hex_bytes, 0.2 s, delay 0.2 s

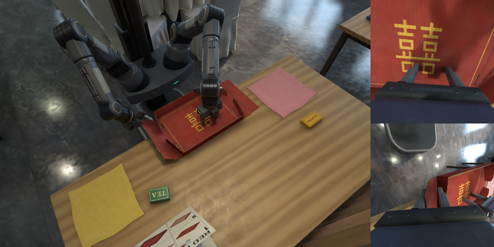R -251 877 596, 45 84 29, 71 -54 46, 28. L 45 912 618, 0 100 -1, 84 0 55, 70. Base. Camera 1706, -7 83 55, 100 8 0

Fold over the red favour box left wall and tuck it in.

7F77EA7ED8557F9801CCC8047FB7FD8008008005DE800800800
